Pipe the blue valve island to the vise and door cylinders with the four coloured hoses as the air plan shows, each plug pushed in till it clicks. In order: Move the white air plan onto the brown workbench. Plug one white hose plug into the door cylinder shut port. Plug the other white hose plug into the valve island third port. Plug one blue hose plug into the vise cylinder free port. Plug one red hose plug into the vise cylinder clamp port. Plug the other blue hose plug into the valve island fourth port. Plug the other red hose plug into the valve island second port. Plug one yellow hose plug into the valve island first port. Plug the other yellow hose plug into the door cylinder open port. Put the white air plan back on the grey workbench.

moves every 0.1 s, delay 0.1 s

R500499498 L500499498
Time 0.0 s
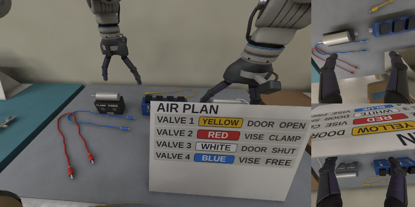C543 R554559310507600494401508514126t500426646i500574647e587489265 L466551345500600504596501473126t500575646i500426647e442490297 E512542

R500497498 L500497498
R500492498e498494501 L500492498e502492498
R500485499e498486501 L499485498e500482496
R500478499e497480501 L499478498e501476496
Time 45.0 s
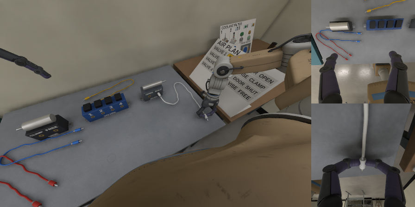C554 R578639328496597477596510525008t500487629i500511629e609540322 L403548305497600504593501537126t500575646i500426647e416485249 E474554

R500478498
R500478499
R500486499
hold
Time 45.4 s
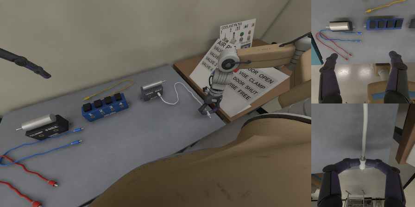C554 R578633328496597477596510525008t500487629i500511629e611538320 L403548305497600504593501537126t500575646i500426647e416485249 E474554

R499498499
hold
B500501500
B500509501
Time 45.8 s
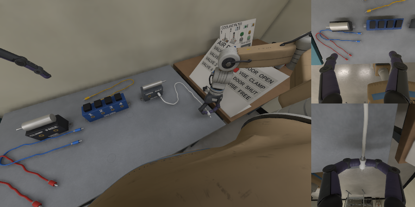C554 R578633328496597476596510525008t500487629i500511629e611538320 L403548305497600504593501537126t500575646i500426647e416485249 E474554

B500524501
B499538501
B499548501
B499550502
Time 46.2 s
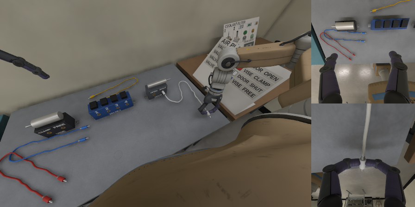C554 R577633327496597477596510525008t500487629i500511629e609537320 L401548304498600504593501537126t500575646i500426647e414484248 E474554

B500545502
R504501500500500500500 B500536501
B500519500
hold
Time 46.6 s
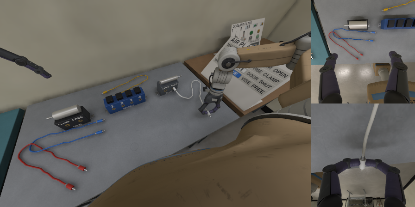C554 R579632328497597477596509525008t500487629i500511629e612538321 L403548305498600504593500537126t500575646i500426647e418485250 E474554

hold
hold
hold
hold
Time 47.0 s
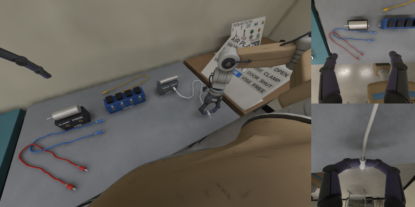C554 R578633328497597477596509525008t500487629i500511629e610538320 L403547305497600504593501537126t500575646i500426647e415485249 E474554

hold
hold
R501499499
hold
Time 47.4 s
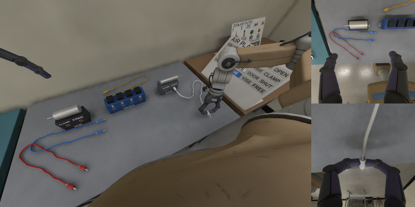C554 R578633328497597477596509525008t500487629i500511629e611538320 L403547305497600504593501537126t500575646i500426647e416485249 E474554

hold
R492492498502509498500
R482486498504520496500
R467486499506529495500
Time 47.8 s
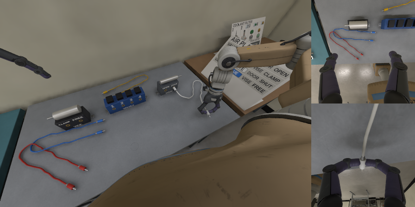C554 R573630328496598481600505506008t500487629i500511629e610537321 L403547305497600504593501537126t500575646i500426647e416485249 E474554

R453489499507535495500
R446493499507537495500
R445497500507537496500
R445499500506537497500e457498522
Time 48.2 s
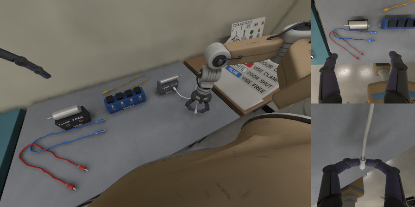C554 R554628328497600492592500461008t500487629i500511629e597536330 L403548305497600504593501537126t500575646i500426647e416485249 E474554

R444500500506539498500
R445501501507539499500
R446502502507540499500
R448502502506540500500
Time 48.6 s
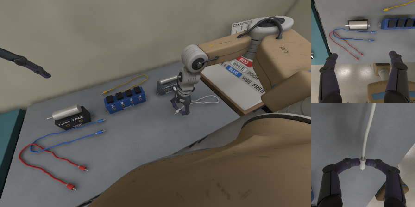C554 R530629328498600503557503418008t500487629i500511629e577537337 L403547305497600504593501537126t500575646i500426647e416484249 E474554

R448502502505541502500e452499506
R450501501505540503500e453497502
R450500501506540503500e453502498
R449500500505541504500e453506495
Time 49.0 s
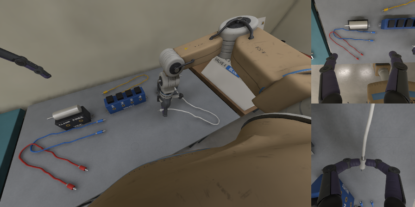C554 R504631329501599512494512401008t500487629i500511629e557538338 L403548305497600504593501537126t500575646i500426647e416485249 E474554

R449498499504541505500e452502492
R450498498504540506500e453499488
R451499498505539507500
R452502501504539508500
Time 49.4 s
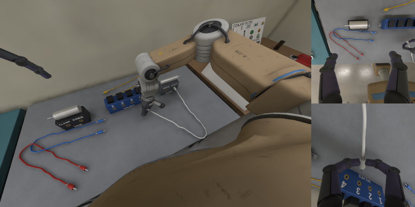C554 R481631330501599517439514422007t500487629i500511629e537539333 L403548305497600504593501537126t500575646i500426647e416485249 E474554

R455507504503538508500
R467510508503530507500
R480512511503522506500
R493508508501512504500
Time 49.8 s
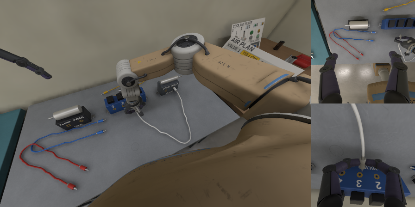C554 R468635334500598520413510451007t500487629i500511629e525545326 L403548305498600504593501537126t500575646i500426647e416485249 E474554

hold
R502499500
hold
Rt500515490i500475481
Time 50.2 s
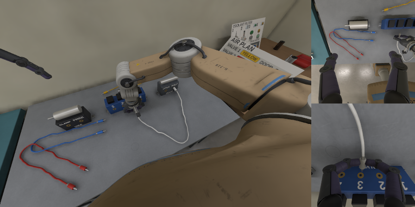C554 R468636335499598520412509454007t500487629i500511629e525546326 L403548305498600504593501537126t500575646i500426647e416485249 E474554

hold
hold
R502499500
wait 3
R501498505500499500500
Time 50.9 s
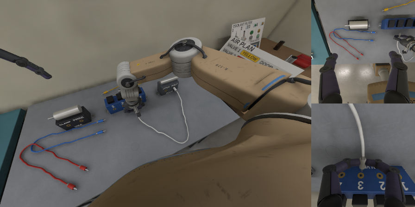C554 R468636335499598520412509454007t500487629i500511629e525546326 L403548305498600504593501537126t500575646i500426647e416485249 E474554

R500498511499499499500
R499498512499499499500
R498497509
R498498506
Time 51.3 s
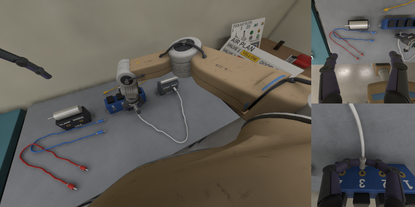C554 R467636340500598519412509453007t500487629i500511629e524546326 L403548305498600504593501537126t500575646i500426647e416485249 E474554

R498498504
R498499504
R499498504
R500498503
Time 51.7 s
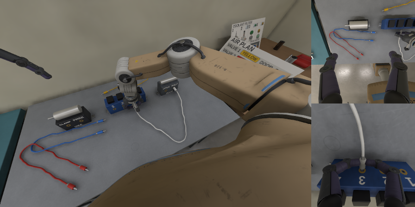C554 R466636342500598519413509452008t500487629i500511629e523546325 L403548305498600504593501537126t500575646i500426647e416485249 E474554

hold
hold
hold
R500498503
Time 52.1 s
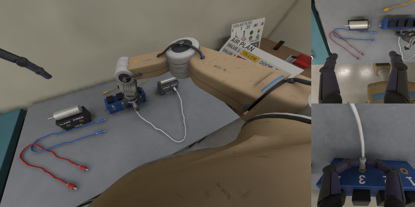C554 R466636342500598519412509452008t500487629i500511629e523546325 L403548305498600504593501537126t500575646i500426647e416485249 E474554

R499498505
R498498506
R498498507
R498497509
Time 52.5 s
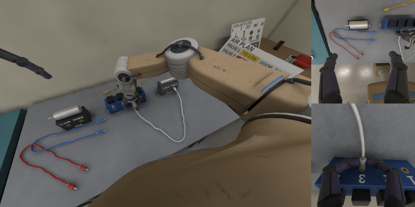C554 R465636344500598518413509452007t500487629i500511629e521546325 L403548305498600504593501537126t500575646i500426647e416485250 E474554

R497497510
R497498510
R497498510
R497497510
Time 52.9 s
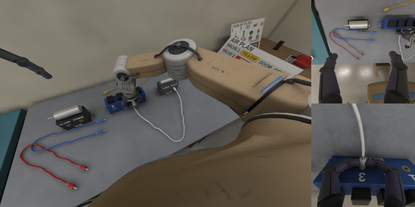C554 R464636346500598518413509452008t500487628i500511629e520546324 L403548305498600504593501537126t500575646i500426647e416485251 E474554

hold
R499498505
R501498500
R503498498
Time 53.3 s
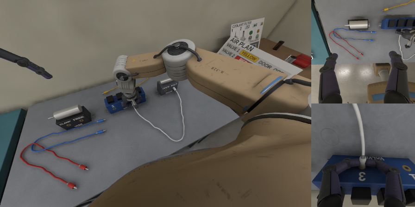C554 R464636346500598519413509452008t500487628i500511629e520546325 L403548306498600504593501537126t500575646i500426647e416485251 E474554

R503498496
R503498496
hold
hold
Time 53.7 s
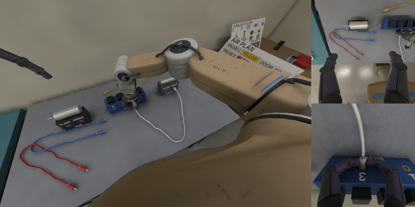C554 R465636344500598519412509453008t500487629i500511629e522546324 L403548305498600504593501537126t500575646i500426647e416485249 E474554

hold
E502500
E518500
E548500
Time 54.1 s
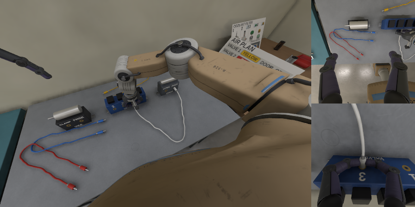C554 R469636345501598519411509456008t500487629i500511630e525546323 L406548308498600504594501534126t500575646i500426647e417484252 E476554

E582500
E608500
E619500
E611500
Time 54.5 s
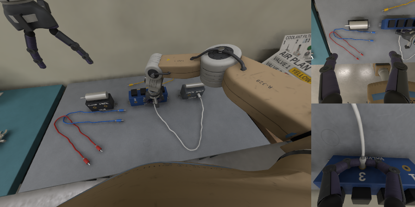C554 R512636349508598517401509492008t500487629i500511630e556546308 L440548337499600504600501497126t500575646i500426647e429484281 E498554

E584500
hold
hold
hold
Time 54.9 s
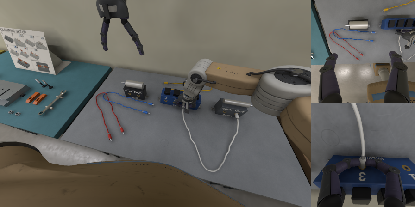C554 R544636341512598515402509520008t500487629i500511630e575546289 L471548351500600504595501469126t500575646i500426647e445484299 E514554

hold
hold
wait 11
R500499496t500510494i500484490 L504514498500495500500t500491500i500510500
R500499497t500502499i500496499 L509530498500489500500t500488500i500512500
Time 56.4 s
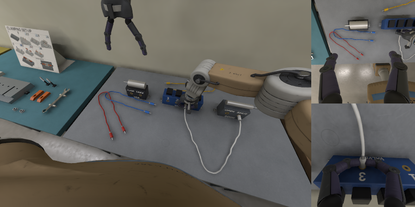C554 R545636341512598515403509521008t500487629i500511630e575546289 L472549351500600505595501469126t500574646i500426647e445485301 E514554

Rt500498500i500501500 L514545498500481500500t500489500i500511500
Rt500496500i500503500 L516553498501474500500t500492500i500511500
R501499497t500492501i500509500 L517557498501468500500t500493500i500511500
R501497498t500490501i500512500 L517557498501465499500i500511500
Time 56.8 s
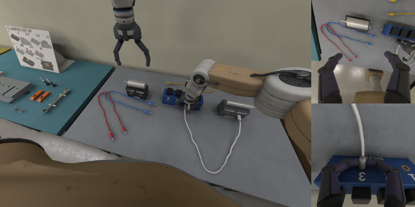C554 R545636341512598514403509520016t500482629i500515630e575546289 L480572351498600504600502507098t500559647i500444647e443497312 E514554

R501492498t500494500i500510500 L518558498501462499500t500494500i500511500
R499485496t500498500i500504500 L518558498501461500500t500494500i500511497
R499476494 L518559499500461500500t500493500i500511493
R500470492 L516557500501463499500t500492500i500512487
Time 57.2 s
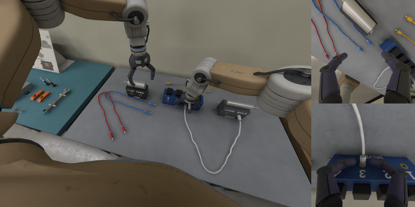C554 R544630340512598515403509520031t500476630i500523630e577543289 L489598351496600502581502559077t500551646i500458644e447515320 E514554

R503466491e509475500 L515559500501466499500t500492498i500512487
R509465490e514467497 L515557499501471500500t500492495i500511491
R520460485e522458492 L510548498501479500500t500492491i500510495
R528456479498500501500e529452486 L505533499502487500500t500491489i500508498
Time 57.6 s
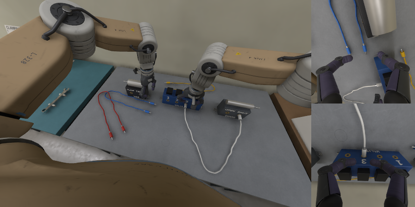C554 R547617337512598515403509520030t500476630i500523630e584528287 L495619352495600500551502586055t500542643i500471632e454533322 E514554

R534456474497500501500e531453481 L501518499501493500500t500489488
R536458473495500501500e531462478 Lt500491492
R536460473494500501500e528466475 L500499498t500493496
R536459473494500501500e526468473 Lt500494499
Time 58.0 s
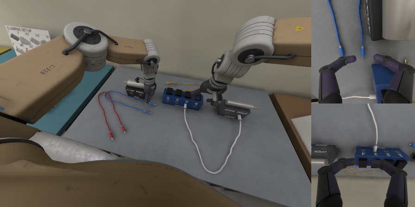C554 R561600327511599512402508520030t500476630i500523630e598510278 L495626353495600501544502590036t500530630i500477631e455537322 E514554

R536458473493500501500e523470471 Lt500495500
R536458472493500501500e518470469 Lt500499500i500507497
R535459473493500501500e514471468 Lt500498500i500501500
R535458473493501501500e510472467 Li500499501
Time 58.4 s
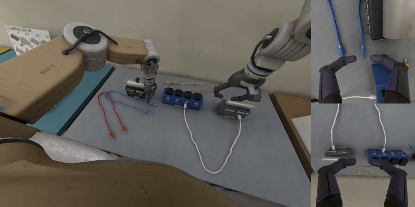C554 R576583316509599504402508519030t500476630i500523630e607497264 L495626353495600501544501590029t500525630i500480629e455537322 E514554

R535458473494501501500e507476468
R533460475495500501500e501476470
R527466480496500501500e497480477 Li500499500
R518476486497500500500
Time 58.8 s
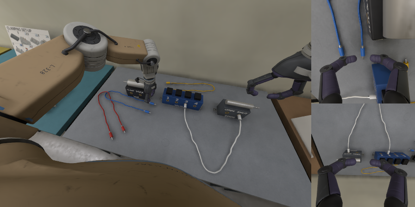C554 R590566305507600497402507519030t500476630i500523630e610487250 L495626353495600501544501590029t500524630i500478631e455537322 E514554

R509487492
hold
R499498499
hold
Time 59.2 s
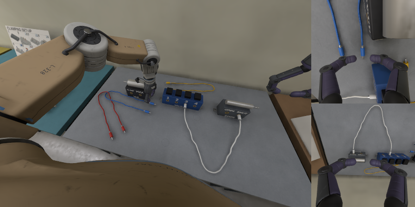C554 R594562303507600495402508519030t500476630i500523630e610486248 L495626353495600501544501590030t500523630i500477631e455537322 E514554

hold
hold
R498498499 L498498498
L497497497
hold
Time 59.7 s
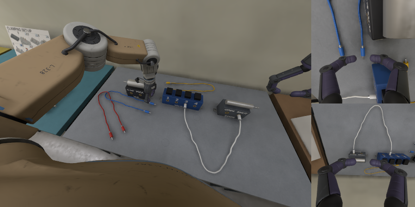C554 R594561303507600495402508519030t500476630i500523630e609486248 L495626353495600501544501590030t500523630i500477631e454537322 E514554

hold
R498499499 L500504498
L501510497
L501515496
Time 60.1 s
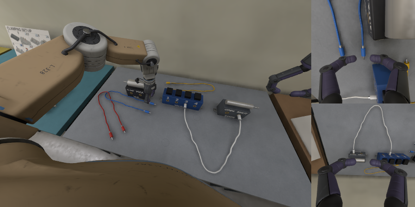C554 R594562303507600495402508519030t500476630i500523630e609486248 L496629352495600501544501590030t500523630i500477631e455538322 E514554

L502519496
L502520497501500499500
L501519497
L499514498
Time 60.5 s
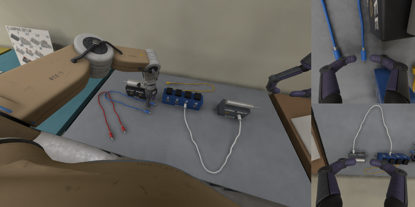C554 R594562303507600495402508519030t500476630i500523630e609486248 L497637351496600501544501590030t500523630i500477631e457544321 E514554

L499508498
L498503498
hold
hold
